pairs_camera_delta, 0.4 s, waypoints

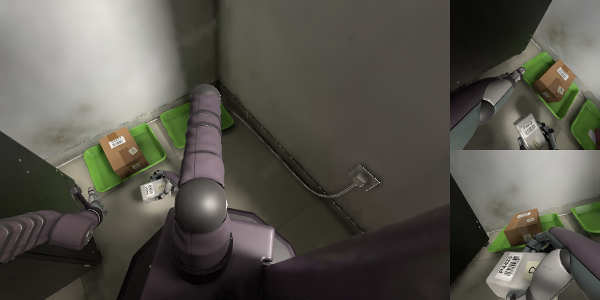R -315 180 967, -77 55 33, -40 -81 42, 69, tips 16 3 140, 21 86 140, 4 86 140, -13 85 136, -28 85 121. L -380 147 780, 42 -34 84, 82 -27 -51, 32, tips 61 -118 83, 27 -159 110, 4 -171 116, -18 -161 111, -41 -134 99. Camera 1035, 0 -52 -85

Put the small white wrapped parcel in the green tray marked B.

R: position x=+1 y=-17 z=+9 rotation rx=-0.1 ry=+1.2 rz=+2.2 grip=-15 thumb thumb_x=+0 thumb_y=+42 thumb_z=-8 index index_x=-1 index_y=-23 index_z=-4 middle middle_x=+1 middle_y=-12 middle_z=-2 ring ring_x=+1 ring_y=-7 ring_z=-1 little little_x=+1 little_y=-2 little_z=+0 | L: position x=+0 y=+0 z=+0 grip=-1 thumb thumb_x=+0 thumb_y=+1 thumb_z=+1 index index_x=+0 index_y=+1 index_z=+1 middle middle_x=+1 middle_y=+0 middle_z=+0 ring ring_x=+0 ring_y=+1 ring_z=+1 little little_x=-1 little_y=-3 little_z=-5
